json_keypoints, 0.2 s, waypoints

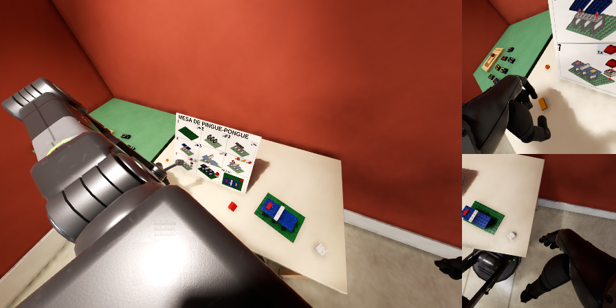R 331 -329 313, -57 29 -77, 82 8 -57, 96, tips 15 -12 123, 21 106 124, 4 106 125, -13 107 122, -28 104 102. L 126 541 50, 1 2 -100, -25 -97 -3, 23, tips 17 -21 107, 17 -73 108, 7 -44 74, -10 -41 66, -21 -39 59. Base. Head 40 52. Camera 47 49 724, 47 39 -79, 64 -77 0
{"right": {"points": [399.5, -363.9, 405.3, 284.0, -333.1, 346.3, 378.6, -324.3, 279.7], "thumb": [14.9, -12.0, 123.1], "index": [21.1, 105.7, 124.2], "middle": [4.0, 106.3, 125.3], "ring": [-12.5, 106.7, 121.6], "little": [-28.1, 104.4, 102.2]}, "left": {"points": [124.4, 538.5, 169.6, 120.5, 520.9, 49.1, 131.1, 562.0, 50.2], "thumb": [16.7, -21.0, 106.6], "index": [16.6, -73.1, 107.7], "middle": [6.6, -44.0, 74.0], "ring": [-10.2, -40.5, 66.3], "little": [-21.1, -39.2, 59.3]}, "base": [0.0, 0.0, 0.000], "head": [0.697, 0.908]}

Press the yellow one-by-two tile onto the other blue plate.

{"left": {"points": [118.4, 563.3, 154.2, 115.0, 547.0, 33.4, 124.3, 588.5, 35.1], "thumb": [16.5, -20.9, 106.8], "index": [16.2, -73.4, 107.6], "middle": [6.6, -43.5, 73.8], "ring": [-10.2, -40.5, 66.4], "little": [-21.5, -39.2, 59.1]}, "base": [0.1, -0.1, 0.000]}
